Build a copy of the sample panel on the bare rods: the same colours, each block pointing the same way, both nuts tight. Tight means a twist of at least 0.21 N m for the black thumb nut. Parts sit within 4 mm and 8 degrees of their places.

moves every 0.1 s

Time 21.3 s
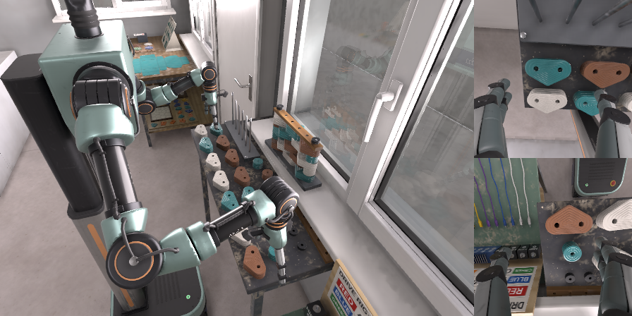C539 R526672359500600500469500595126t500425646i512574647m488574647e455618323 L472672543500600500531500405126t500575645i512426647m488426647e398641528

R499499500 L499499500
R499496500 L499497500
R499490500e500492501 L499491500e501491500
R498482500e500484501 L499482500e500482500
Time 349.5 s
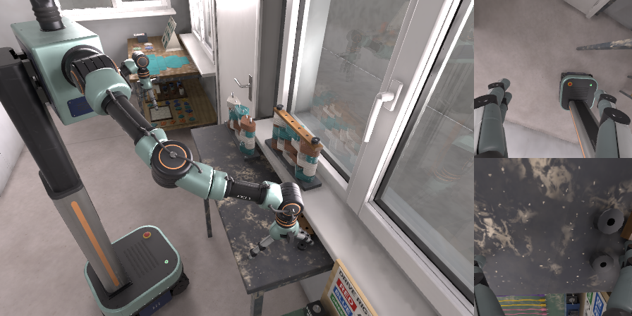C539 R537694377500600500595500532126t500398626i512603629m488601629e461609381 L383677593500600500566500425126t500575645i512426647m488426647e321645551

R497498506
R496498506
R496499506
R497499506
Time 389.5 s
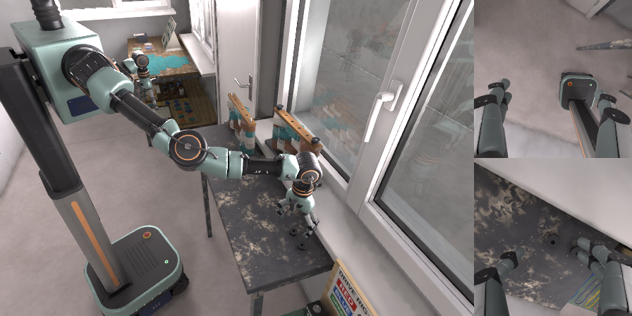C539 R549680393499600500575500434083t500446646i512546647m488547647e471609395 L383677593500600500566500425126t500575645i512426647m488426647e320645551

R498506500t500508500i500488500m500489500
R498506500t500509500i500488500m500488500
R498505500t500509500i500495500m500489500
R498504500t500509500i500495500m500495500
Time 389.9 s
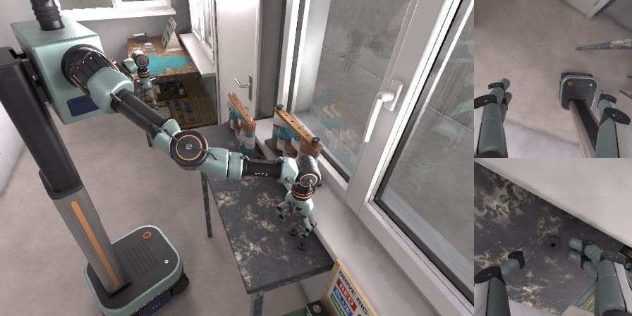C539 R549684393499600500575500434058t500457646i512533647m488532647e471610396 L383677593500600500566500425126t500575645i512426647m488426647e320645551

R499503500t500511500i500496500m500496500
Rt500508500i500499500m500499500
Rt500505499i500494499m500493499
Rt500502500i500499500m500499500
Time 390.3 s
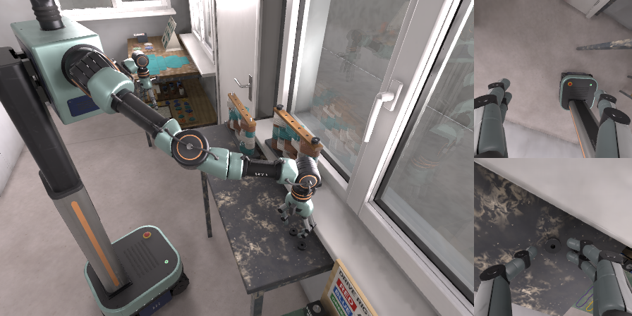C539 R549685393500600500575500434046t500466646i512530647m488529647e471610397 L383677593500600500566500425126t500575645i512426647m488426647e320645551

Rt500505499i500497499m500497499
Rt500512497i500492498m500493498
R498500500t500502500i500501500m500501500
R498502500
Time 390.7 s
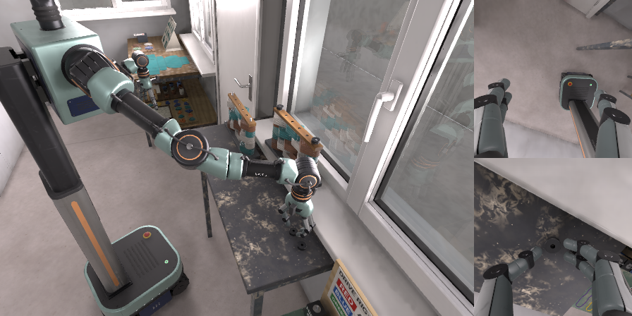C539 R549685393500600500575500434035t500473644i512525646m488526646e471610397 L383677593500600500566500425126t500575645i512426647m488426647e320645551

R498505500
R498506501
R498506501
R498505501m500501500
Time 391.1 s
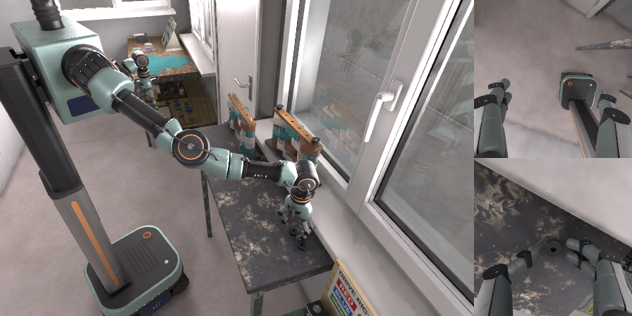C539 R549688393500600500575500434041t500470645i512528646m488528647e472611399 L383677593500600500566500425126t500575645i512426647m488426647e320645551

R498504500
R498502500
R499500500501501499500
hold
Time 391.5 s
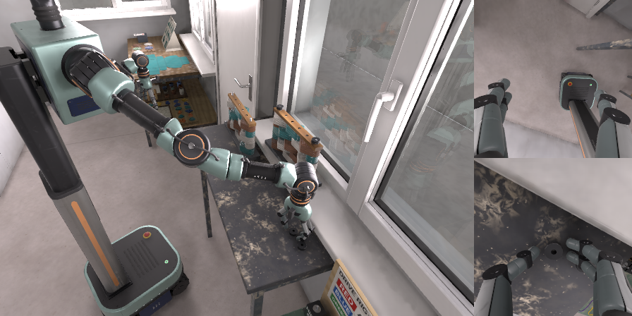C539 R549689393500600500574500433041t500470645i512529646m488529647e472611400 L383677593500600500566500425126t500575645i512426647m488426647e320645551

R498499499500500500500
R498498500
hold
Rt500504500i500496500m500495500
hold
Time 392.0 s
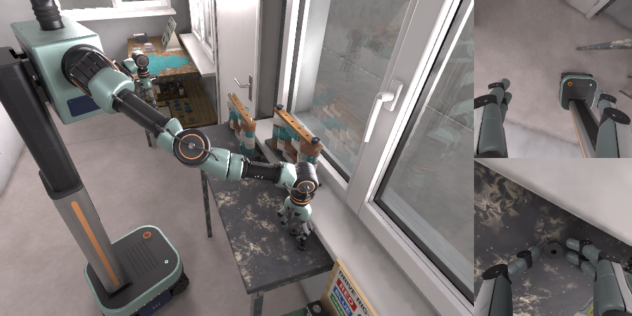C539 R549689393500600500574501433040t500471645i512528646m488528647e472611400 L383677593500600500566500425126t500575645i512426647m488426647e320645551

Rt500505500i500496500m500495500
Rt500504500i500496500m500495500
Rt500504500i500496500m500495500
Rt500504500i500496500m500495500
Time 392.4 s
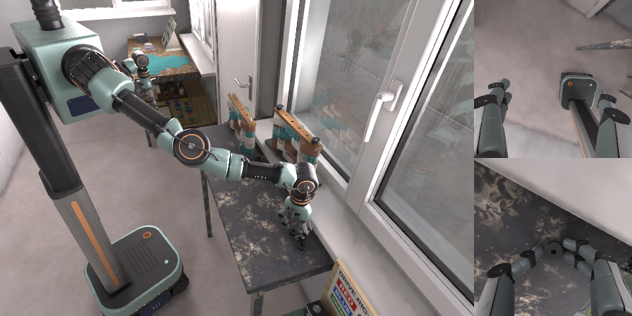C539 R549689393500600500574501433028t500477645i512523646m488522647e472611400 L383677593500600500566500425126t500575645i512426647m488426647e320645551

Rt500504500i500496500m500495500
Rt500504500i500496500m500495500
Rt500504500i500496500m500495500
Rt500501500i500501500m500499500
Rt500504498i500498499m500496498
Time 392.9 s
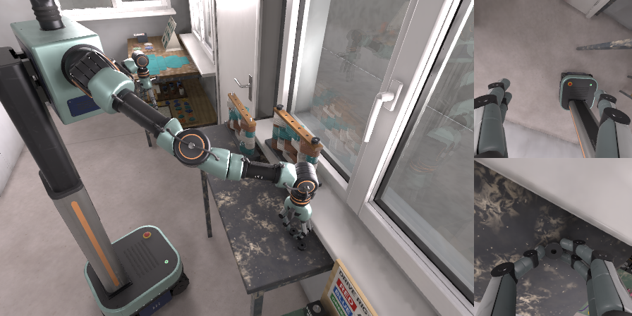C539 R549689393500600500574501433021t500480646i512519647m488518647e472611400 L383677593500600500566500425126t500575645i512426647m488426647e320645551

Rt500509496i500494498m500493497
Rt500513495i500490497m500490496
hold
hold
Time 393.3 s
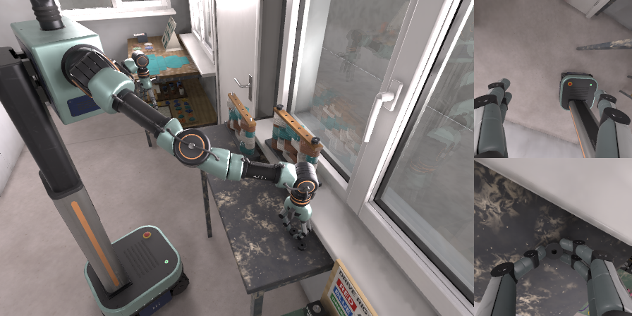C539 R549689393500600500574501433019t500481645i512518646m488517646e472611400 L383677593500600500566500425126t500575645i512426647m488426647e320645551

Rm500490497
hold
hold
L499498500
R498493500e500494500 L499493500e501494500
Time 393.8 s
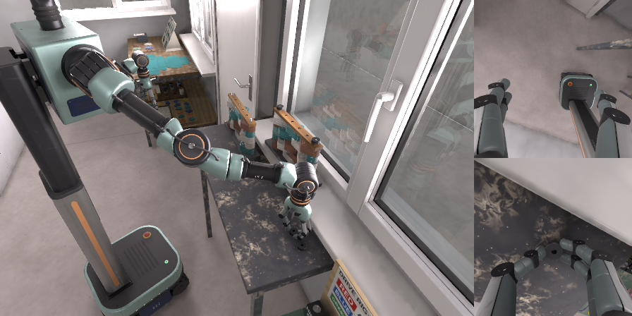C539 R549689393500600500574501433019t500481645i512518646m488517646e472611400 L383676593500600500566500425126t500575645i512426647m488426647e321645551

R498485500e500486500 L499486500e501486500
R499476500e500480499 L498479501e501479501
R498472500e499479497 L498474500e501478502
R498472500e499478497 L498473500e502478502
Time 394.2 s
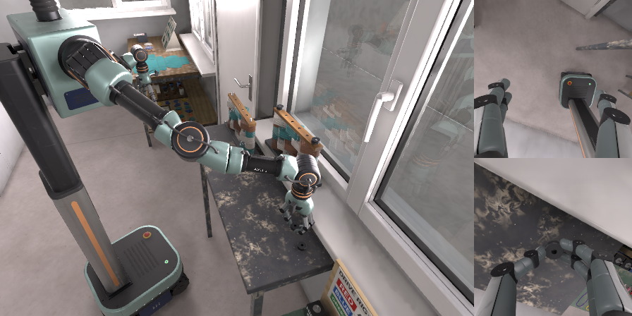C539 R549683393500600500574500433019t500481645i512518646m488517646e472604399 L383670593500600500566500425126t500575645i512426647m488426647e321638552

R497477500e500479500 L498477500e501479501
R498480501e501480502 L498481500e501480500
R499479501e500480501 L499480500e502480500
R499478500e500480501 L499480500e502480500
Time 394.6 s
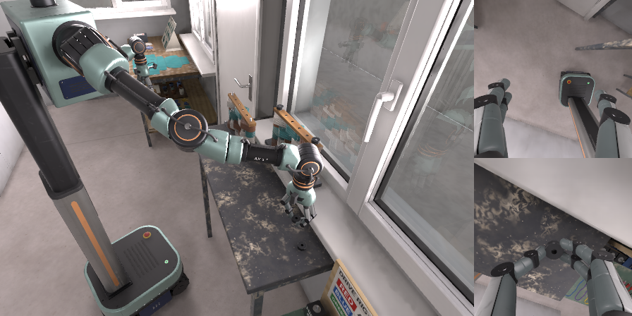C539 R549672393500600500574500433019t500481645i512518646m488517646e472595398 L383659593500600500566500425126t500575645i512426647m488426647e321629552

R498478500e500480501 L499479500e501480500
R498479500e500480501 L498481500e501480499
R498483500e501481504 L498484500e501481498
R498490500e502485506 L498491500e501486497
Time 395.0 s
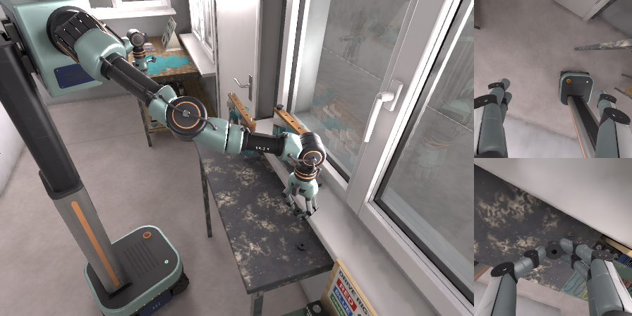C539 R549664393500600500574500433019t500481645i512518646m488517646e472587399 L383651593500600500566500425126t500575645i512426647m488426647e321620552

hold
hold
hold
hold
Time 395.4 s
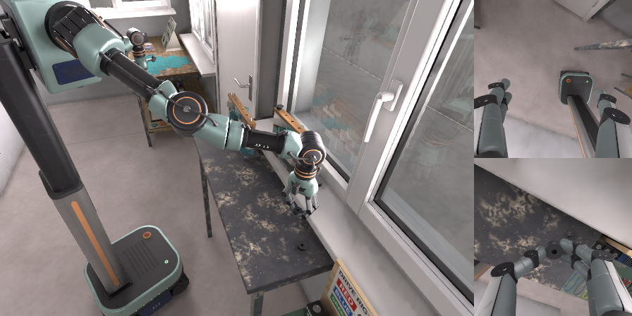C539 R549664393500600501575501433019t500481645i512518646m488517646e472585400 L383651593500600500566500425126t500575645i512426647m488426647e320619551

R497494503500499499500
R495491508500497499500
R492487513500494500500
R490485519500492500500
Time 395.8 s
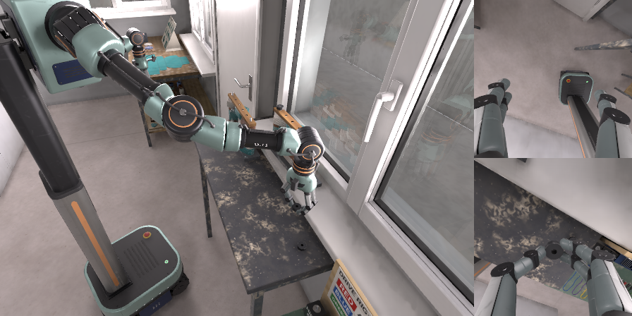C539 R547661396500600500577500437019t500481645i512518646m488517646e469586395 L383651593500600500566500425126t500575645i512426647m488426647e320619551

R489483524500490500500
R488482528500489500500
R486480534500486500500
R485479539501484500500
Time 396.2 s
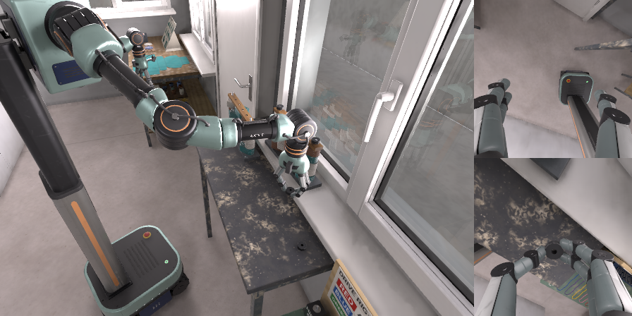C539 R544655406501600500585499448019t500481645i512518646m488517646e465587390 L383651593500600500566500425126t500575645i512426647m488426647e320619551

R485480543501483499500
R486482546500482499500
R486485545500483499500
R487486546501484499500
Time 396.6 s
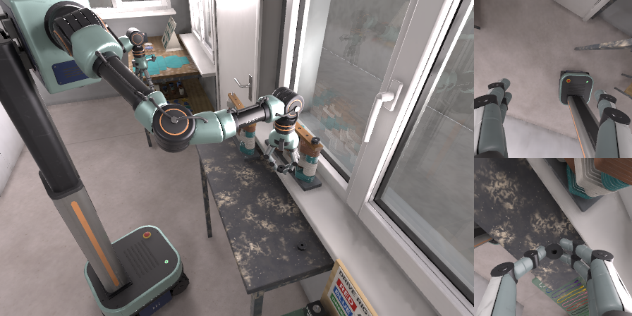C539 R537647426502600500597498474019t500481645i512518646m488517646e464590392 L383651593500600500566500425126t500575645i512426647m488426647e320619551

R486487546500484499500
R486488547500484499500
R485489547500484499500
R485490549500485499500
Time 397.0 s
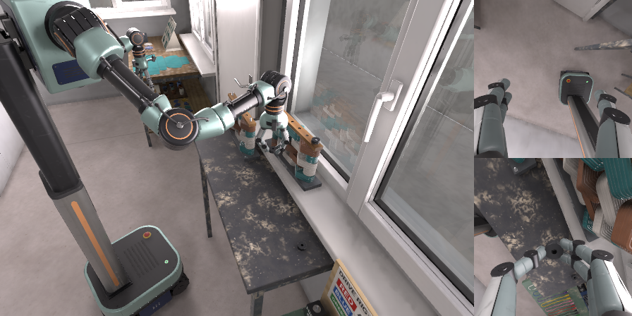C539 R532642446504600501600496498019t500481645i512518646m488517646e464598402 L383651593500600500566500425126t500575645i512426647m488426647e320619551

R486491549500486499500
R486493547500487500500
R486494547500488500500
R485495547500490500500
